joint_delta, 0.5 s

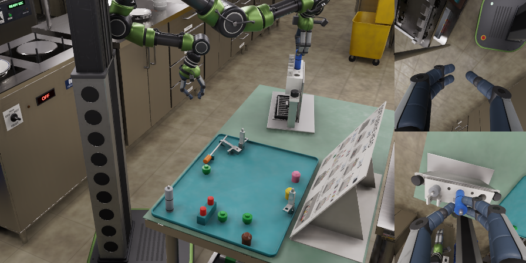R joints -23 46 57 38 -92 114, 654 89 1168, -5 -3 -100, 10 -100 2, 13, tips 0 -17 145, 12 11 146, -12 16 146. L joints 2 -27 109 0 -110 0, 250 228 910, 19 1 -98, -98 -4 -19, 20, tips 0 19 145, 12 -18 147, -12 -18 147. Torso joints 841. Base. Camera 260 -1524 1772, 0 86 -51, 100 0 0

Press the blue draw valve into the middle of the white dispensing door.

R500503475501512490487t500513495i500491497m500488495 L500500500500500500501t500500500i500500500m500500500 B500500500
